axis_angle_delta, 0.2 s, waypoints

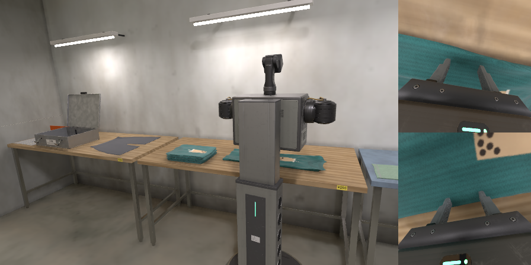R 374 113 45, 0 0 -100, 6 -100 0, 65. L 573 125 45, 0 0 -100, 6 -100 0, 65. Base. Camera -1283 -412 646, 82 53 -23, 53 -84 -6

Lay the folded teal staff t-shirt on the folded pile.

right position: 0.0 0.0 -1.3; rotation: 0.75 -0.57 -0.34 0.1
left position: 0.0 0.0 -1.3; rotation: -0.07 -0.95 -0.30 0.1
base: 0.0 0.0 0.0
